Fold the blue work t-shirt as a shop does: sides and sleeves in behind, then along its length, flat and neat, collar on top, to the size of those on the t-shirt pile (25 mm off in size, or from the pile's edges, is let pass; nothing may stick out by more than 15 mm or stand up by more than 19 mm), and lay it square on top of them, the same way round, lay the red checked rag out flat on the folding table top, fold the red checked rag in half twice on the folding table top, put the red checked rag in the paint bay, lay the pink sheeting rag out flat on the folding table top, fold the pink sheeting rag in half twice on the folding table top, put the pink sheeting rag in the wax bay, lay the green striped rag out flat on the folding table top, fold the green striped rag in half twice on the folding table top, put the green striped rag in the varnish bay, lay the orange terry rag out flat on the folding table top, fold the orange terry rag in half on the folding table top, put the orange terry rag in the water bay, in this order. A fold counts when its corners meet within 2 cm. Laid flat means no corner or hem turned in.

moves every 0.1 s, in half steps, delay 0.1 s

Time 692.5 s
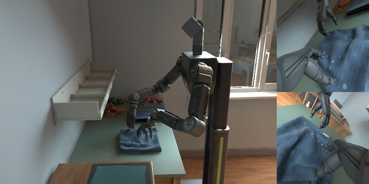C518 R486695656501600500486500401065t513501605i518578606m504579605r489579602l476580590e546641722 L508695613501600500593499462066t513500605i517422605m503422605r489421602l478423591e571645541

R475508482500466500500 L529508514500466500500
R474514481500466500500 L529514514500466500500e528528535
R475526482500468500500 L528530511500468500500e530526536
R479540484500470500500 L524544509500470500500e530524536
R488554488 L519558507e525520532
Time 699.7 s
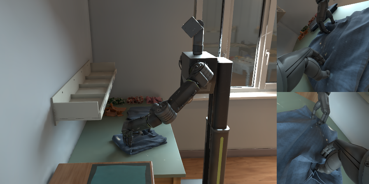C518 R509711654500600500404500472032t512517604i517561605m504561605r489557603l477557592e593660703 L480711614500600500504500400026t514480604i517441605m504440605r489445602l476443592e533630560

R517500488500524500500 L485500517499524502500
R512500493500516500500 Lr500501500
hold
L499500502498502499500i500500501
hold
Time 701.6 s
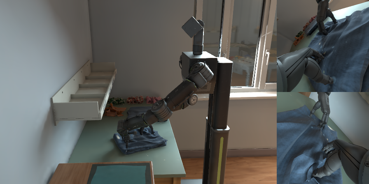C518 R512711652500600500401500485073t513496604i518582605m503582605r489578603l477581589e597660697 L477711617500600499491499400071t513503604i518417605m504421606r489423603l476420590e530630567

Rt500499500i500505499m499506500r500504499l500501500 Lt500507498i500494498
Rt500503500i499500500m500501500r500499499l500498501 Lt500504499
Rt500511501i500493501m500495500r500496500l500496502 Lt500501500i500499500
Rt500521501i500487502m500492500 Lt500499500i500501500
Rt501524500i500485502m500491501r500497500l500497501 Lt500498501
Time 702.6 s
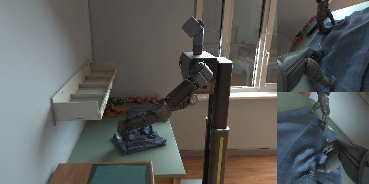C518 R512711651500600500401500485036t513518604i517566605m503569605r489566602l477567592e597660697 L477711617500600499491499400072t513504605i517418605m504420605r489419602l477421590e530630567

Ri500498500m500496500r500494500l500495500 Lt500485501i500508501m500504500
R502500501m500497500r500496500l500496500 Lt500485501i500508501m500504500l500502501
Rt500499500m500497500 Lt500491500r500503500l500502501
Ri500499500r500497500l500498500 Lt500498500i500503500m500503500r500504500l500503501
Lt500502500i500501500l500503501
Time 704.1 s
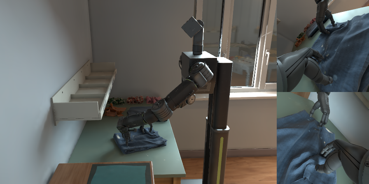C518 R511702652501600500401501484036t513515604i517563605m503564605r489559602l477560592e593660703 L478701617499600500491500400062t512498605i517423605m504424605r489426602l477425591e530627560

R488440512500478500500t500494500i500506500m500506500r500510500l500509500 L525440489500478500500
R483454517500470500500t500488500i500511500m500511500r500517500l500517499 L528452487500472500500i500497500l500497499
R482466520500466500500t500484500i500516500m500516500r500517500l499519497 L528464487501468498500l500498499
R481476522500466500500t500487500r500514499l500513497 L528474487501466498500
R481482522500466500500 L528482487501466498500
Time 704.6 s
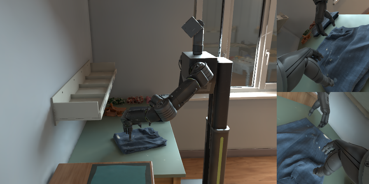C518 R508694655500600501406501466065t513501604i518578605m503578605r489577602l476579590e585658712 L482693614499600499510499400070t512502604i517419605m504420605r489419602l477419589e535622546

R479484521500466500500t500497500 L528486487503466499500
R479488521498468499500 L528488487502468501500
R481490522498468499500 L526492486500468500500
R481492522498468499500 L526494486500466500500
R484494521500468500500 L525496485501468498500e520488472
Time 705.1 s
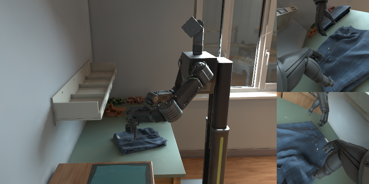C518 R503691659501600500418501443070t513498604i517580605m503580605r489581602l477582589e577653722 L488691611500600499536500407070t512502604i517419605m504420605r490419602l477419589e540619538

R484496519500470500500 L524496487500472500500
R489498515500476500500 L520496490500478500500
R491498514500484500500 L517496492502484501500
R497498507500490500500 L511498496502488501500
hold
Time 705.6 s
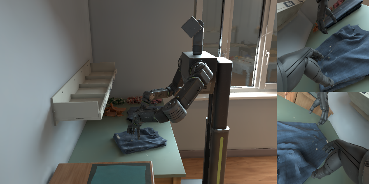C518 R500691662501600501427501432070t513498604i517580605m503580605r489581602l477582589e572650727 L491691609500600500548500412070t512502604i517419605m504420605r490419602l477419589e544618534

L503498499500498500500
R502500501
hold
hold
R504500502500498500500t500504500i500496500m500496500r500496500l500498501 L510500502500496500500t501497500i500504500m500503500r500504500l500510503
R507500503500496500500t500505500i500494500m500495500r500494500l500496502 L518500504500492500500t501495500i500505500m500505500r500506500l500512503
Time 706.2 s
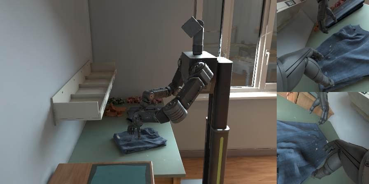C518 R500691662501600501427501431070t513498604i517580605m503580605r489581602l477582589e572649728 L491691609500600500549500413070t512502604i517419605m504420605r490419602l477419589e544618533

R512500503500490500500t500505500i500494500m500495500r500494500 L531500505500486500500i500505500
R517500506498488499500t500505500i500494500m500495500r500494500l500496502 L542500509500480500500t500495500i500505500m500505500r500506500l500506500
R523500508497484501500t500505500i500494500m500495500r500494500l500496501 L556502513498472499500t500495500i500505500m500505500r500505500l500504500
R526500510497480501500t500505500i500494500m500495500r500494500l500496501 L566502515500466500500t500495500i500505500m500505500r500505500l500504500
R529502509500478500500t500505500i500495500m500495500r500495500l500494500 L568502514500464500500t500495500i500505500m500505500r500505500l500505500
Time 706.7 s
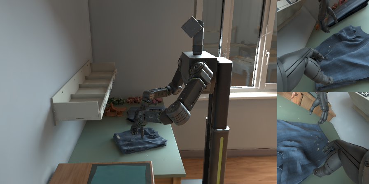C518 R503691663501600500433501426053t513506605i517570605m503572605r489571602l477575592e573647731 L499691610500600500559500420055t513495605i517428605m504428605r490428602l477433592e551623531

R527504508500478500500t500504500i500495500m500495500r500495500l500495500 L570504515500462500500t500495500i500505500m500505500r500505500
R527508508500478500500t500504500i500495500m500495500r500495500l500495500 L570508515500462500500t500495500i500505500m500505500r500505500l500504500
R526512510500478500500t500504500i500495500m500495500r500495500l500495500 L572512516500462500500t500495500i500505500m500505500r500505500l500505500
R529518509500478500500t500504500i500495500m500495500r500495500l500495500 L572516516500462500500t500496500i500505500m500505500r500505500l500505500
R529524509500478500500t500504500i500496500m500495500r500495500l500495500 L573524514500464500500t500496500i500505500m500505500r500505500l500505500e551544515
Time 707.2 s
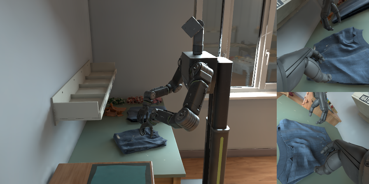C518 R508693665500600500446500416040t513512605i517563605m503565605r489563602l477567592e574644736 L513693613501600500579499438040t513488605i517435605m504435605r490436602l477440592e562632532

R527538508498480499500t500504500i500496500m500495500r500496500l500495500 L567540513500466500500t500496500i500505500m500505500r500505500l500505500e547546522
R523554508498482499500t500504500i500496500m500495500r500496500l500495500 L558558514500472500500t500495500i500505500m500505500r500505500l500505500e545546527
R515566505t500505500i500496500m500495500r500496500l500495500 L541570511500480500500t500495500i500505500m500505500r500505500l500505500e537540529
R508568502500494500500t500505500i500496500m500495500r500496500l500495500 L526570506t500495500i500505500m500505500r500505500l500506500
R504560500t500505500i500496500m500495500r500496500l500495500 L513560501t500495500i500505500m500505500r500505500l500506500
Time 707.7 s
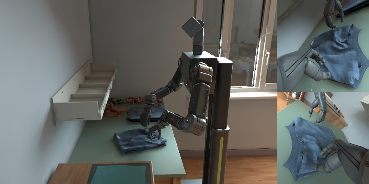C518 R513704667501600500457500410025t513519605i517556605m503556605r489556602l477558592e575644736 L525704616501600500590499457025t513481605i517443605m504443605r490444602l476448592e571640537

R502544501t500505500i500496500m500495500r500496500l500495500 L504544500t500495500i500505500m500505500r500505500l500506500
R503526499t500505500i500496500m500495500r500496500l500495500 L501526498t500495500i500505500m500505500r500505500l500506500
R502512501t500505500i500496500m500495500r500496500l500495500 Lt500495500i500505500m500505500r500505500l501506500
Rt499505500i500496500m500495500r500496500l500495500 Lt500495500i500505500m500505500r500505500l501506500
Rt499505500i500496500m500495500r500496500l500495500 Lt500495500i500505500m500506500r500505500
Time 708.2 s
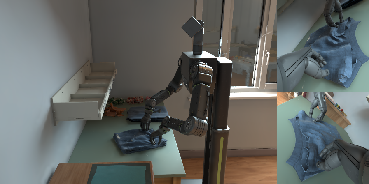C518 R513710667500600500457500410013t513525605i517551605m503550605r489551602l477551592e575646735 L525710616501600500590499457012t513474605i517450605m504450606r490451602l477457592e572642538

Rt500505500i500495500m500495500r500496500l500495500 Lt500495500i500506500m500506500r500505500
Rt500506500i500495500m500495500r500495500l500495500 Lt500494500i500506500m500506500r500505500
Rt500506500i500495500m500495500r500495500l500495500 Lt500494499i500506499m500506499r500505500
Rt500506500i500495500m500495500r500495500l500495500 Lt500494499i500506498m500506499r500505500
Rt500507500i500494499m500494500r500495500l500495500 Lt499495500i500505498r500504500
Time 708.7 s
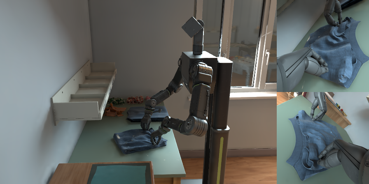C518 R513710667500600500457500410000t513531605i517545606m503543606r489544602l477544592e575646735 L525710616501600500590499457000t513467604i517458605m504459605r489458602l477460592e572642538

R503500499t500508499i500494498r500495500 L502500501r500503500
Rt500509498i500497499m500497498r500496500 L502502501t500494500
R503502499t502519493i499492497m501493496 Lt500493499i499500500m500501500
Rt503531485i498487494m502490494 L503502499t502483493i499507497m500504498
Rt505538478i498481490m502487493 L503502499t504469485i498516493m501509495
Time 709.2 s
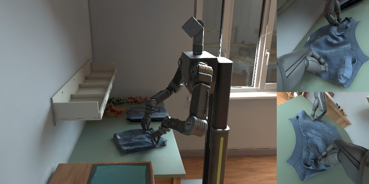C518 R513710667500600500457500410000t513535605i517541605m502542607r489539603l477540592e575646735 L525710616501600500590499457000t512465606i517457606m504460606r489462602l477460592e572642539

R502500501 Lt505462478i498521489m501512493
L500502500t505465480
Rm502486492 L500502500t506470481m502509495
hold
R502502501 L502502501
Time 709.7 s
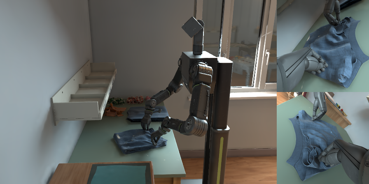C518 R513711667500600500457500410000t512540604i518541605m503542607r489539602l477540592e575646735 L525711616501600500590499457000t512454602i519458605m503463605r489462602l477460592e572642539

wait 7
R509500500 L507502499499502502500
R522502501500504500500 L516502499499506502500
R536502504500506500500 L527502499499508502500i497520490
R546502506500508500500 L533502500499508502500
R548500505500508500500 L537500502500508500500
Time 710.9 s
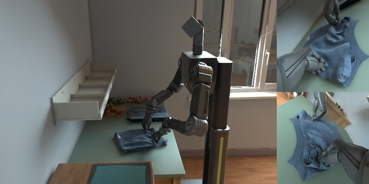C518 R516711667500600500455500411000t512540604i518541605m503542607r489539602l477540592e578645736 L527711616500600500589500454000t512454602i518458606m503462605r489462602l477460592e574642538

R548500505500508500500 L536502504500508500500t506474483
R548500505500508500500 L534502503500508500500
R548502505500508500500 L534502503500508500500
R549502503500508500500 L537502502
R550502501500508500500 L537502502500506500500
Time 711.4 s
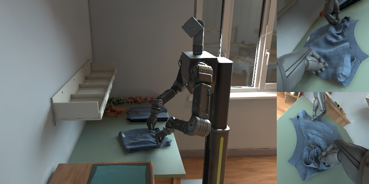C518 R527711668500600500450500414000t512540604i518541605m503542607r489539602l477540592e587644738 L535711617500600500586500449000t512454602i518458606m503463605r489462602l477460592e577642537

R551502504500508500500 L537502502500508500500
R551502504500508500500 L537502502500508500500
R550500501500508500500 L535502501500508500500
R550502501500508500500 L536502499500508500500
R550502501498508499500 L536502499500508500500
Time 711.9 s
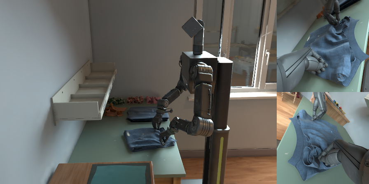C518 R535711669500600500445500416000t512540604i518541605m503542607r489539602l477540592e596643740 L541711617499600500584500445000t512454602i518458606m503463605r489462602l477460592e580641535

R550502501498508499500 L538502500500508500500
R549500499501508498500 L536502499500508500500
R549502499501508498500 L536502499500508500500
R550502497500506500500 L536502499501508498500
R549502499500508500500 L537502497501508498500
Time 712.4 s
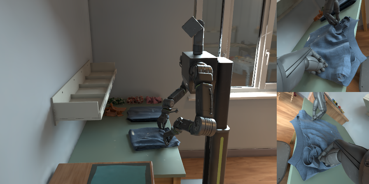C518 R546711669500600500440500420000t512540604i518541605m503542607r489539602l477540592e606641739 L548711617499600500580500440000t512454602i518458606m503463605r489462602l477460592e583640534

R550500497500508500500 L535502496498508499500
R550502497500508500500 L535502496498508499500
R550502497500508500500 L537502497500508500500
R548502496500508500500 L537502497500508500500
R541502497 L530502496
